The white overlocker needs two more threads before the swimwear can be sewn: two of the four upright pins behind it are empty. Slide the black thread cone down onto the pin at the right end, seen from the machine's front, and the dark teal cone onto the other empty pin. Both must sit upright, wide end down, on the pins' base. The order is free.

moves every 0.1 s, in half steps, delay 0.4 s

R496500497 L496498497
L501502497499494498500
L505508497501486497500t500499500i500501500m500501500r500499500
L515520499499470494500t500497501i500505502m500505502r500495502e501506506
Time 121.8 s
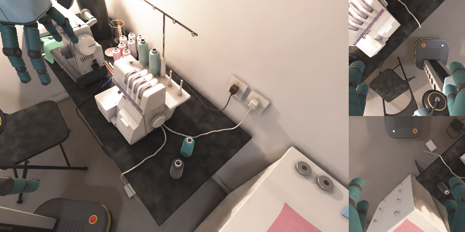C555 R453562249500600500508500600112t519434631i519566631m481566631r481434631e423543188 L442561328500600500492500400112t519566631i519434631m481434631r481566631e379543350

L525534501498454492500t500493502i500511503m500511503r500489503e505512515
L537548502496440488500t500497501i500505502m500505502r500495502
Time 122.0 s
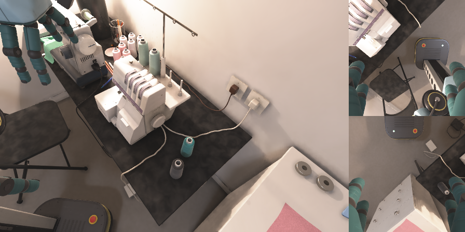C555 R452562249500600500508500600112t519434631i519566631m481566631r481434631e423543188 L442561328500600500492500400112t519566631i519434631m481434631r481566631e379543350

L547560501496426487500t500492502i500513503m500513503r500487503e506514517
L552566501495418485500t500499500i500501500m500501500r500499500e505514515
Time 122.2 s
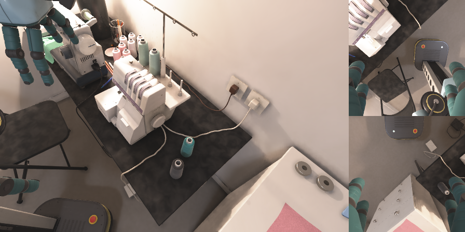C555 R452562249500600500508500600112t519434631i519566631m481566631r481434631e423543188 L443562328501600500497500400112t519565631i519434631m481434631r481566631e379543350

L554566500492414484500t500491502i500514502m500514502r500486502e511520522
L555566499489414483500t500501499i500498499m500498499r500502499e510518520
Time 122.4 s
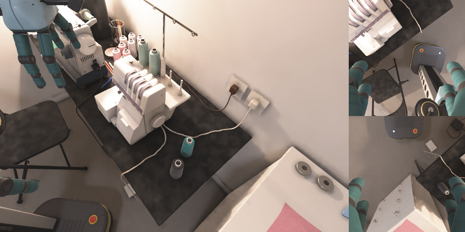C555 R452562249500600500508500600112t519434631i519566631m481566631r481434631e423543188 L445565328503600500511499401106t519562632i519440633m481440633r481560633e379544351

L555566499488414481500t500490501i500514501m500514501r500486501e516520523
L555568499487414482500t500503498i500495498m500495498r500505498e516518519
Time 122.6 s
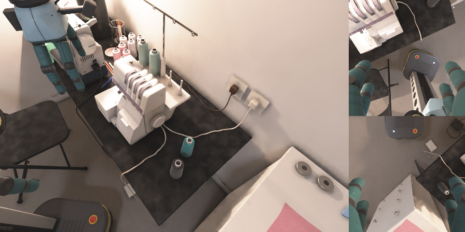C555 R452562249500600500508500600112t519434631i519566631m481566631r481434631e423543188 L450570329507600500532497405098t519559633i519444634m481444634r481556634e379545352

L556566501482414482500t500491501i500513500m500513500r500487500
L555566502480414483500t500504499i500494498m500494498r500506498e515512513
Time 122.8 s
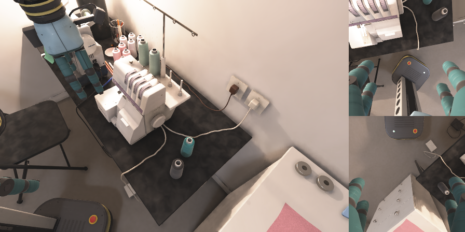C555 R452562249500600500508500600112t519434631i519566631m481566631r481434631e423543188 L454576329511599500554494416091t519556634i519448635m481448635r481552635e380546354

L554566500478414482500t500493500i500509500m500509500r500491500e515512513
L551568499478416482500t500503498i500494498m500494498r500506498e514506506
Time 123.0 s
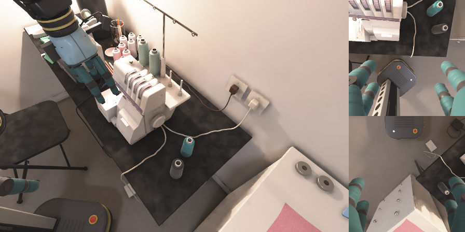C555 R452562249500600500508500600112t519434631i519566631m481566631r481434631e423543188 L459582329516599500573488432086t519553634i519451635m481451635r481549635e382548355

L552568501476416483500t500495500i500507500m500507500r500493500
L550568502474416484500t500503499i500495498m500495498r500505498
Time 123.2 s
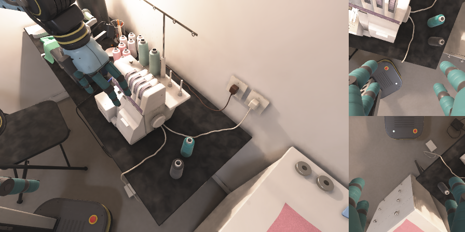C555 R452562249500600500508500600112t519434631i519566631m481566631r481434631e423543188 L464587329521598499586482453082t519552633i519453634m481453634r481547634e383549357

L552568501471416483500t500503499i500493498m500493498r500507498e524502504
L552568501469418482500t500501499i500496498m500496498r500504498e529504504
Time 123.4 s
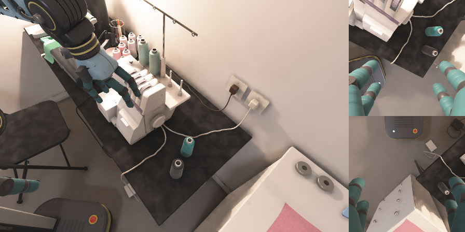C555 R452562249500600500508500600112t519434631i519566631m481566631r481434631e423543188 L469593329525597499594475477081t519551633i519454634m481454634r481546634e384550357

L556568501467418483500t500502499i500496498m500496498r500504498e535502503
L556566501465420484500t500499500i500502500m500502500r500498500e538498495
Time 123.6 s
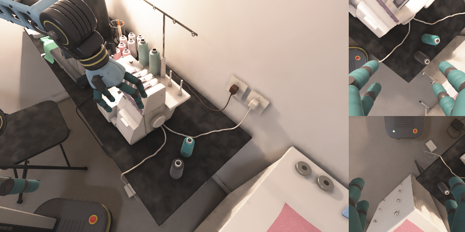C555 R452562249500600500508500600112t519434631i519566631m481566631r481434631e423543188 L474599330530595499595470502080t519550633i519454634m481454634r481546634e385549357

L556564501463420483500t500493500i500512500m500512500r500488500e543506501
L555566499461422484500t500498500i500504500m500504500r500496500e546510502
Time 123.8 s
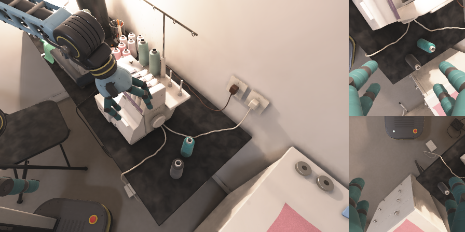C555 R452562249500600500508500600112t519434631i519566631m481566631r481434631e423543188 L478605330534594499591468527086t519553632i519450632m481450632r481550632e387549357

L555568499458422483500t500492500i500512500m500512500r500488500e550502493
L555570499458422483500t500501499i500495499m500495499r500505499e555506493
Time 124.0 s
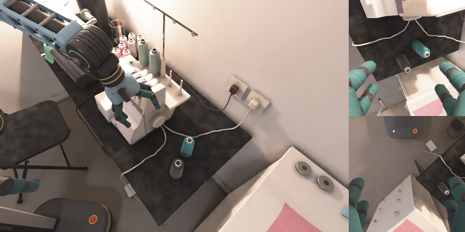C555 R452562249500600500508500600112t519434631i519566631m481566631r481434631e423543188 L483610330538592499580467550087t519553632i519449631m481449631r481551631e390549357

L555570499456424484500t500499499i500496499m500496499r500504499e558508491
L558572500458434483500e562520499
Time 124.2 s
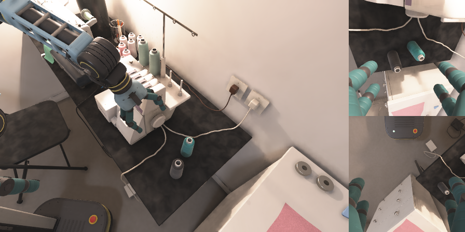C555 R453562249500600500508500600112t519434631i519566631m481566631r481434631e423543188 L488616330543590499565471571079t519549632i519454632m481454632r481546632e394549357

L561576501463446480500t500499500i500499500m500499500r500501500e568526498
L563578500475464481500e572536500
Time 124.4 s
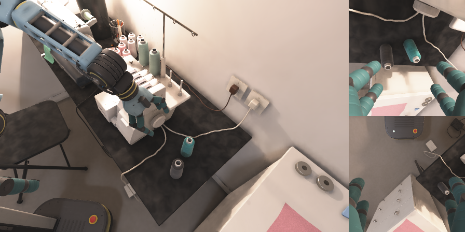C555 R452562249500600500508500600112t519434631i519566631m481566631r481434631e423543188 L493622330547588498546478586073t519547632i519458632m481458632r481542632e398550357

L563576500485480483500t500498500e572546502
L554564500494494487500i500501500m500501500r500499500e561544501
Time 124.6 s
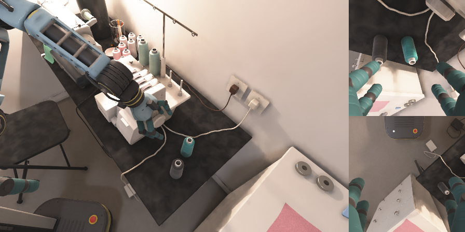C555 R452562249500600500508500600112t519434631i519566631m481566631r481434631e423543188 L498628330551586498525487596077t519548631i519454631m481454631r481546631e402550356

L538548501t500499500
L521528501
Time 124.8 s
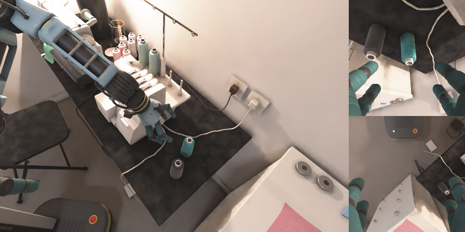C555 R452562249500600500508500600112t519434631i519566631m481566631r481434631e423543188 L502632331554584498512495599078t519547631i519453631m481453631r481547631e408552356

R496498497 L509512500501500497500
hold
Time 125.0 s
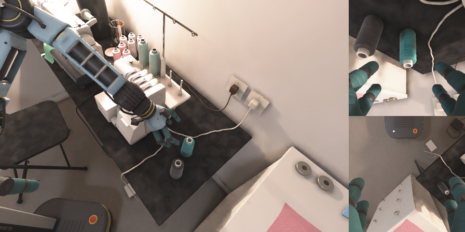C555 R453562249500600500508500600112t519434631i519566631m481566631r481434631e423543188 L509641331559581498504500600076t519546631i519454631m481454631r481546631e414555356

hold
hold
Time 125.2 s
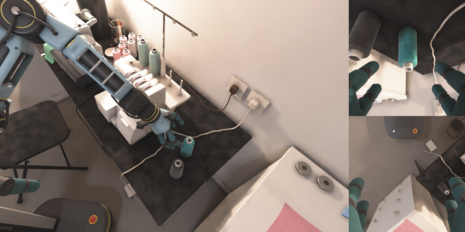C555 R453562249500600500508500600112t519434631i519566631m481566631r481434631e423543188 L512644331560580497504500600075t519546631i519454631m481454631r481546631e418558356

hold
hold
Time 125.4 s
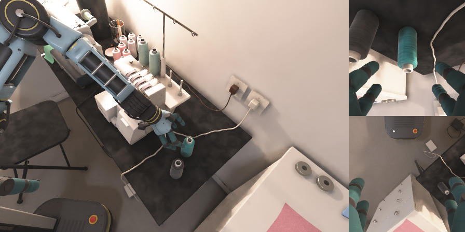C555 R452562249500600500508500600112t519434631i519566631m481566631r481434631e423543188 L513646331561579497504500600075t519546631i519454631m481454631r481546631e420560355

L496496497
hold
L496496497
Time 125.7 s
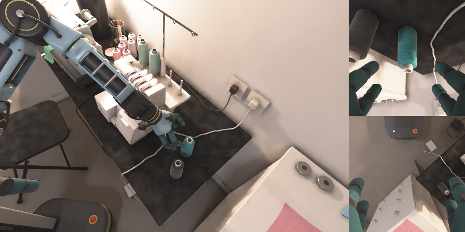C555 R453562249500600500508500600112t519434631i519566631m481566631r481434631e423543188 L514646331561579497504500600075t519546631i519454631m481454631r481546631e420560355

hold
hold
L505510497t500498500i500502500m500502500r500498500
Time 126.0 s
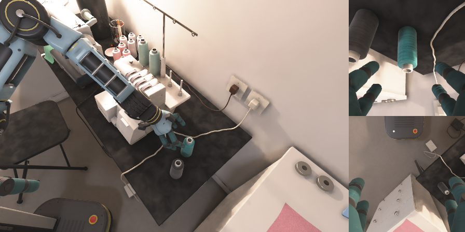C555 R453562249500600500508500600112t519434631i519566631m481566631r481434631e423543188 L513646331561579497504500600075t519546631i519454631m481454631r481546631e420560355

L517522498t500495500i500507500m500507500r500493500
L531540496t500495500i500505500m500505500r500495500e538536497
L540552496t500495500i500505500m500505500r500495500e549548496
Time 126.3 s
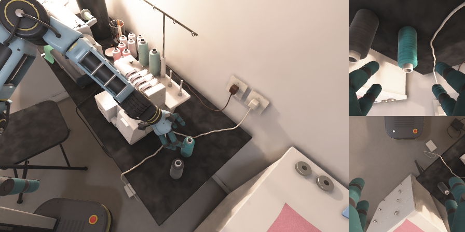C555 R453562249500600500508500600112t519434631i519566631m481566631r481434631e423543188 L513646331561579497504500600075t519546631i519454631m481454631r481546631e420560355

L544560498t500495500i500505500m500505500r500495500e553548490
L542558499t500495500i500505500m500505500r500495500
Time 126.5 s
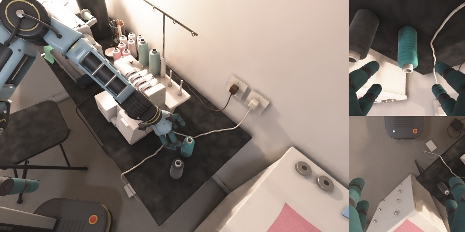C555 R452562249500600500508500600112t519434631i519566631m481566631r481434631e423543188 L514646331561579497504500600074t519545631i519455631m481455631r481545631e420560355

L533548499t500495500i500505500m500505500r500495500
L523534497t500495500i500505500m500505500r500495500
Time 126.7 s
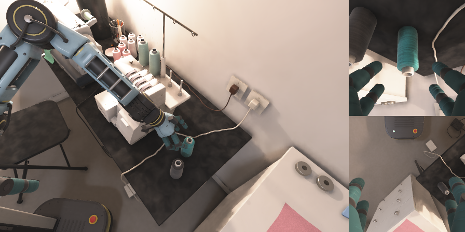C555 R453562249500600500508500600112t519434631i519566631m481566631r481434631e423543188 L517650331561579497504500600066t519541631i519459631m481459631r481541631e423562355

L512518496t500495500i500505500m500505500r500495500
Lt500495500i500505500m500505500r500495500
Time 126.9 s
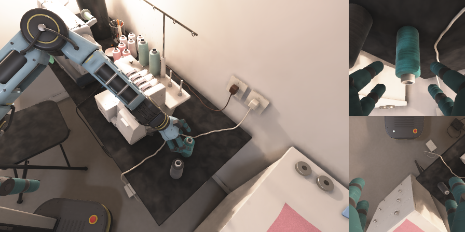C555 R453562249500600500508500600112t519434631i519566631m481566631r481434631e423543188 L520654331561580498504500600063t519539631i519460631m481460631r481540631e428566354

Lt500495500i500505500m500505500r500495500
Lt500495500i500505500m500505500r500495500
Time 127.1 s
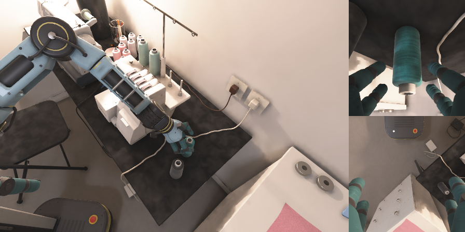C555 R453562249500600500508500600112t519434631i519566631m481566631r481434631e423543188 L523659331561580498504500600057t519536631i519463631m481463631r481537631e432569352

Lt500495500i500505500m500505500r500495500
Lt500495500i500505500m500505500r500495500
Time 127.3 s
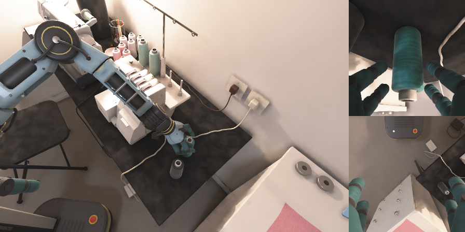C555 R453562249500600500508500600112t519434631i519566631m481566631r481434631e423543188 L525661330561579497504500600050t519533631i519467631m481467631r481534631e433570351

Lt500495500i500505500m500505500r500495500
Lt500500501i500505500m500505500r500495500
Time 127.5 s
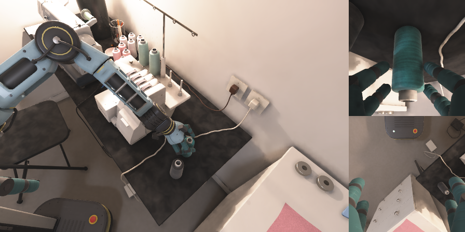C555 R453562249500600500508500600112t519434631i519566631m481566631r481434631e423543188 L525661330561579497504500600046t519530631i519468631m481469631r481532631e434570351

Lt500501500i500501500m500505500r500495500
Lm500505500r500495500
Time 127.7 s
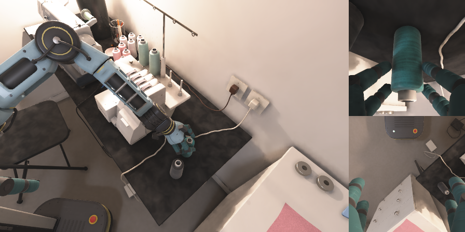C555 R453562249500600500508500600112t519434631i519566631m481566631r481434631e423543188 L525661330561579497504500600039t519527631i519472631m481472631r481528631e434571351

Lt500498499i500502499m500501499r500499499
Lt500493499i500510498m500507498r500493498
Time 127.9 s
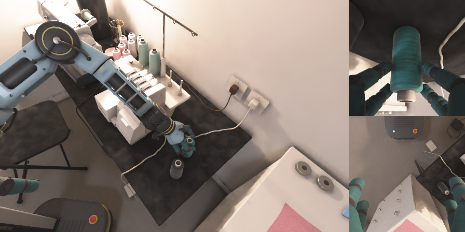C555 R453562249500600500508500600112t519434631i519566631m481566631r481434631e423543188 L525661330561579497504500600036t519526631i519473631m481474631r481526631e434571351

L497490499t500490498i500515496m500513496r500487496
L497472499i500515496m500514496r500486496
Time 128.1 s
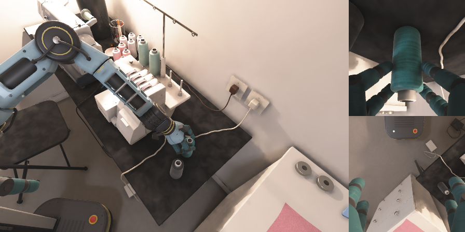C555 R453562249500600500508500600112t519434631i519566631m481566631r481434631e423543188 L525661330561579497504500600037t519527631i519473632m481477632r481523632e434571351

L497446499t500491498
L496416502
L496394511500496500500t500490497i500515495m500514495r500486495
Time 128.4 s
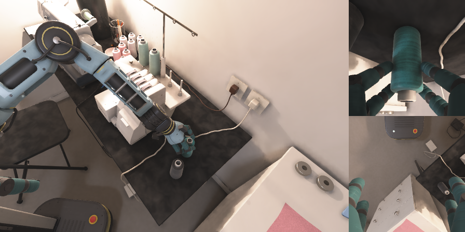C555 R453562249500600500508500600112t519434631i519566631m481566631r481434631e423543188 L525661330561579497504500600034t519525631i519474631m481477631r481523631e434571351

L496378520500490500500t500489497i500517495m500516495r500485495
L498370532499482503500t500488496i500519494m500518494r500483494
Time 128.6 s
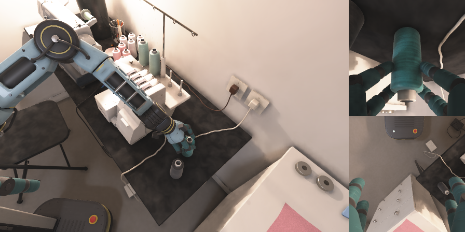C555 R453562249500600500508500600112t519434631i519566631m481566631r481434631e423543188 L525659331561579498504500600033t519524631i519475631m481478631r481521631e433570351

L497370544499472503500
L497370553499466503500
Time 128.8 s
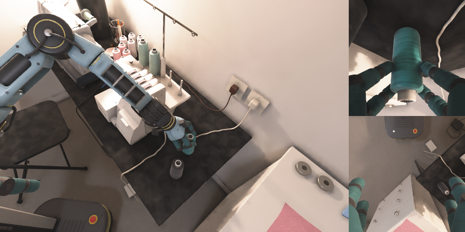C555 R453562249500600500508500600112t519434631i519566631m481566631r481434631e423543188 L525652331561579498504500600033t519524631i519475631m481479631r481521631e431567352

L499370561499462503500
L499372565499460503500
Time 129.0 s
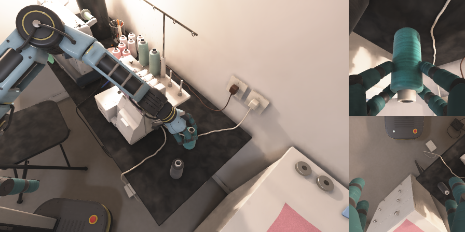C555 R453562249500600500508500600112t519434631i519566631m481566631r481434631e423543188 L525642333561579499501500600032t519524631i519475631m481479631r481521631e427564354

L492374571500458504500
L483384578500458504500
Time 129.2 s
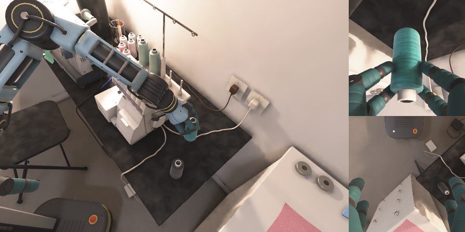C555 R453562249500600500508500600112t519434631i519566631m481566631r481434631e423543188 L525631337560580504493501600032t519524631i519476631m481479631r481521631e423561355

L470394588500456504500
L457416599499454503500
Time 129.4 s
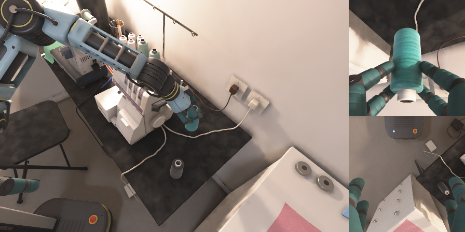C555 R453562249500600500508500600112t519434631i519566631m481566631r481434631e423543188 L525621343559580510482501598032t519523631i519476631m481479631r481521631e420559355

L443438606499454503500
L436464605500458504500
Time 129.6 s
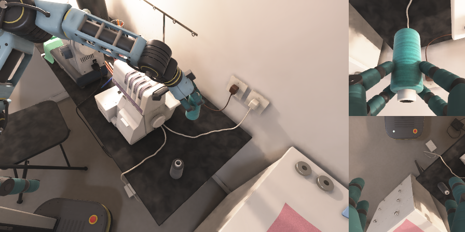C555 R453562249500600500508500600112t519434631i519566631m481566631r481434631e423543188 L525611349556581516471501596031t519523631i519476631m481479631r481521631e419556353

L435482594500464504500
L446494576502470504500e475508517
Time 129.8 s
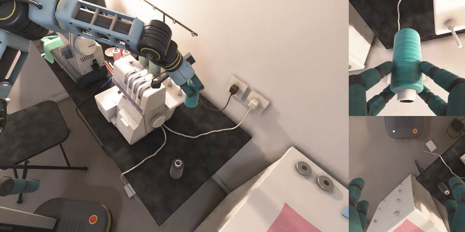C555 R453562249500600500508500600112t519434631i519566631m481566631r481434631e423543188 L522603356553582523459501591031t519523631i519476631m481479631r481521631e417554353

L461498553501478502500
L475500530
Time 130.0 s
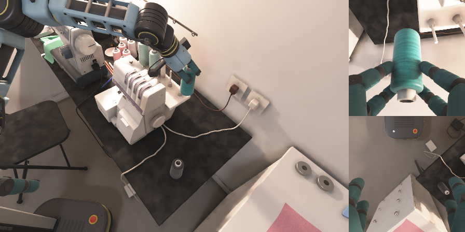C555 R453562249500600500508500600112t519434631i519566631m481566631r481434631e423543188 L518598366549582528448501585031t519523631i519476631m481479631r481521631e414552353

hold
L491498504
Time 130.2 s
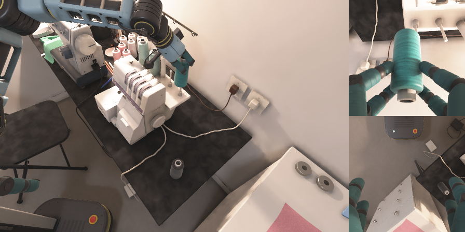C555 R453562249500600500508500600112t519434631i519566631m481566631r481434631e423543188 L512597374545583533440501580031t519523630i519476631m481479631r481521630e411552355

hold
hold
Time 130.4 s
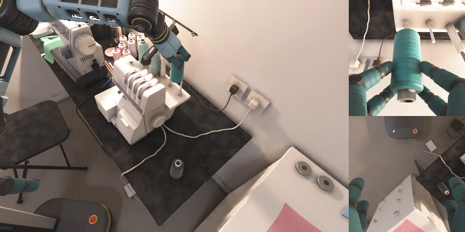C555 R453562249500600500508500600112t519434631i519566631m481566631r481434631e423543188 L510597377543583535436501577031t519523630i519476631m481479631r481521630e409553356

L497498499
L498498501
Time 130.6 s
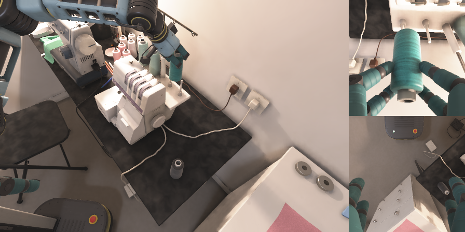C555 R453562249500600500508500600112t519434631i519566631m481566631r481434631e423543188 L509597379542583536435501576031t519523630i519476631m481479631r481521630e409553357

L495498512
L490498525
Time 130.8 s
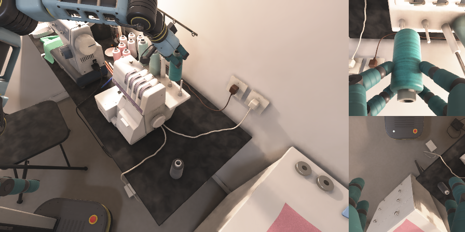C555 R453562249500600500508500600112t519434631i519566631m481566631r481434631e423543188 L509597379542583536434500575031t519523630i519476631m481479631r481521630e408553357

L483498542500498500500
L480500554498498501500
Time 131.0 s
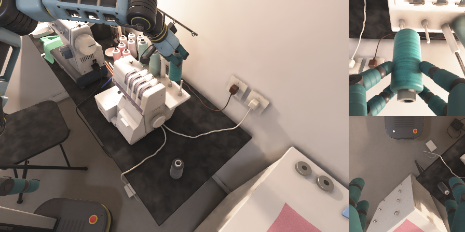C555 R453562249500600500508500600112t519434631i519566631m481566631r481434631e423543188 L508597379542583536434500575031t519523630i519476631m481479631r481521630e408554357

L479510557
L481522552499500503500
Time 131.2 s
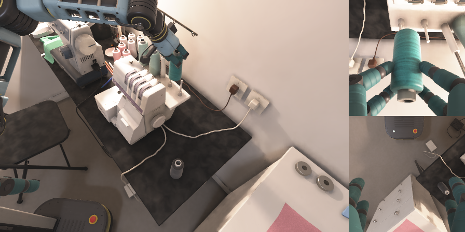C555 R453562249500600500508500600112t519434631i519566631m481566631r481434631e423543188 L508597380542583536434500575031t519523630i519476631m481479631r481521630e408554357

L485538534
L492550515
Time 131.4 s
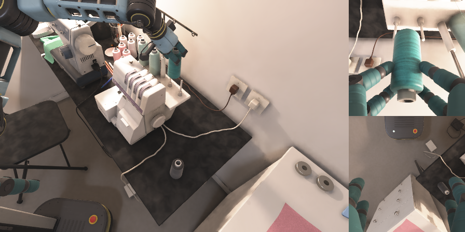C555 R453562249500600500508500600112t519434631i519566631m481566631r481434631e423543188 L507597384542583536434500575031t519523630i519476631m481479631r481521630e408555358

L496556504
L497560499
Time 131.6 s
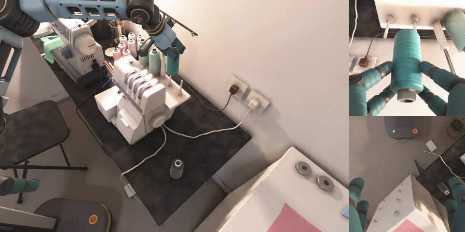C555 R453562249500600500508500600112t519434631i519566631m481566631r481434631e423543188 L506598388541584536434501575031t519523630i519476631m481479631r481520630e407556359

L499558498
L498554496
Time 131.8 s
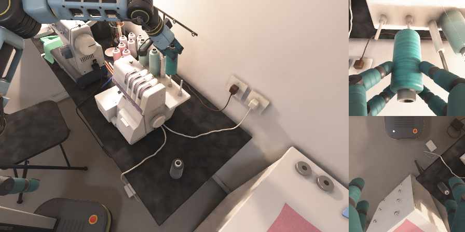C555 R453562249500600500508500600112t519434631i519566631m481566631r481434631e423543188 L505602392541584535434500575031t519523630i519476631m481479631r481520630e406558361

L498544496
L496536497
